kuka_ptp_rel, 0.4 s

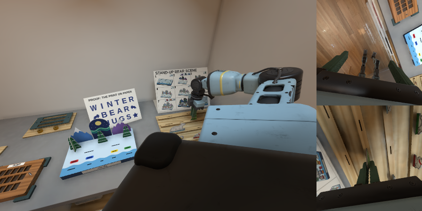R joints 91 115 -93 93 98 -70 116, 190 -709 68, 1 0 -100, -64 77 0, 6. L joints 119 25 -69 87 -82 115 -114, 494 125 331, 0 0 -100, 0 -100 0, 110. Torso joints 462. Base. Head -63 34. Camera 118 -79 539, 37 -74 -56, -89 -45 0

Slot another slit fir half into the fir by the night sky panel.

R: PTP_REL {A1 -0.14, A2 0.45, A3 1.18, A4 0.37, A5 0.08, A6 -1.03, A7 0.06}
R: GRIP(0.3)
L: PTP_REL {A1 -0.01, A2 0.05, A3 0.02, A4 0.05, A5 0.01, A6 0.00, A7 0.00}
